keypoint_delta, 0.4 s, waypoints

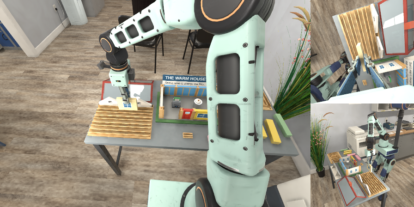R -132 520 449, 0 100 0, 6 0 100, 13. Base. Camera 730, 0 78 63, 100 0 0

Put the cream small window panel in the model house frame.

R660498521501501511500501486 B500500500
